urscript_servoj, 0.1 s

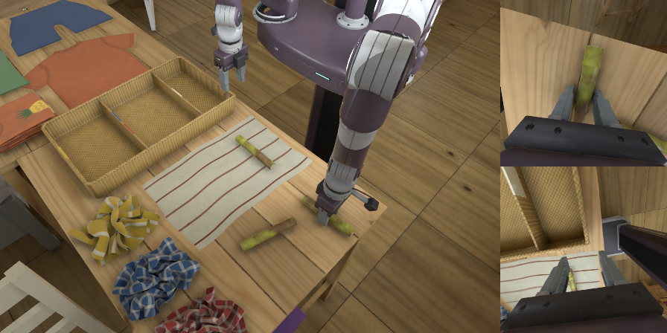R joints 6 -9 66 123 -34 0 -61, 222 -205 143, 0 0 -100, -100 0 0, 55. L joints 19 51 32 109 1 -11 -107, 310 274 16, 0 0 -100, 100 5 0, 38. Torso joints 801. Base. Camera 778 462 831, -42 -44 -79, -72 69 -1
servoj([0.1043, -0.1509, 1.1518, 2.1432, -0.5996, -0.0013, -1.0724]) # right
rq_move(105) # right
servoj([0.3275, 0.8840, 0.5529, 1.9069, 0.0089, -0.1990, -1.8594]) # left
rq_move(152) # left
set_torso([0.801])
set_base([0.000, 0.000, 0.0000])

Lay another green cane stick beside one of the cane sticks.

servoj([0.3256, 0.8837, 0.5522, 1.9069, 0.0091, -0.1968, -1.8577]) # left
rq_move(185) # left
set_base([0.000, 0.000, 0.0001])
